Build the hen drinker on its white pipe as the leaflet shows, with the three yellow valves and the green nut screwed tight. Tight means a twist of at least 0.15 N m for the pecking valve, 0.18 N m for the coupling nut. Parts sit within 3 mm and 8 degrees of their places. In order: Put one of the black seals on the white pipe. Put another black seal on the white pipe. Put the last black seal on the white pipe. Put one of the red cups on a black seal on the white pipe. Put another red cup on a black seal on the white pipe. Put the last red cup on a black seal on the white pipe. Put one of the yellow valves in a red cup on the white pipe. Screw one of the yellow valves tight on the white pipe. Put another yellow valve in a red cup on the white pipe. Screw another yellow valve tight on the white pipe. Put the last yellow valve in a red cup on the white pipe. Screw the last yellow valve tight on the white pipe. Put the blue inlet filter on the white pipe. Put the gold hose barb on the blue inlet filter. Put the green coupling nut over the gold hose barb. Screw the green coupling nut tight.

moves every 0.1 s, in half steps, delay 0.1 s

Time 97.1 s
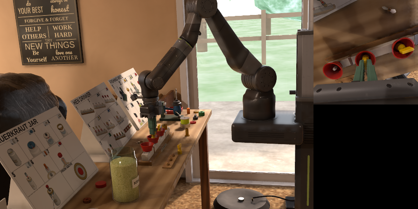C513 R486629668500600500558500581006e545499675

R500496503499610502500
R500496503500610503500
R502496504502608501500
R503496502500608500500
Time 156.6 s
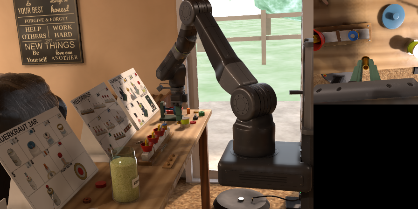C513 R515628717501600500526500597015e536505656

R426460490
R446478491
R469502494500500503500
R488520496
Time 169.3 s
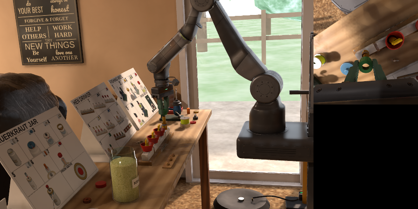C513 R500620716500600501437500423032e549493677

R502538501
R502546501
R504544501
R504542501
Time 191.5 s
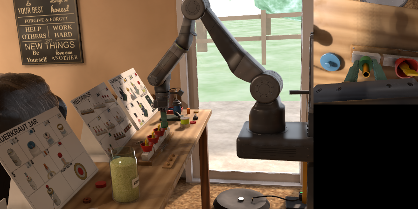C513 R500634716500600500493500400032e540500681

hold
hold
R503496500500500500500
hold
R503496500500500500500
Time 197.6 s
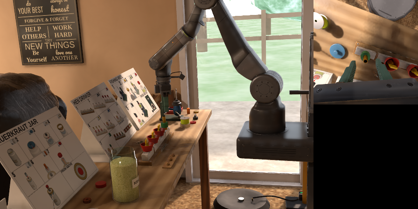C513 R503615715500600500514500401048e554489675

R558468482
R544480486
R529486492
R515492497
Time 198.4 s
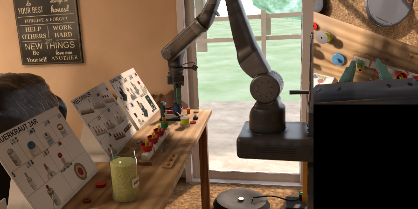C513 R517606712500600500514500401048e567482670

hold
hold
hold
hold
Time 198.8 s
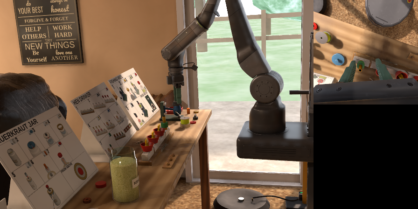C513 R517606712500600500514500401048e567482670

hold
hold
hold
hold
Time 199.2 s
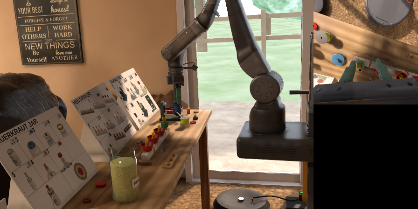C513 R517606712500600500514500401048e567482670

done
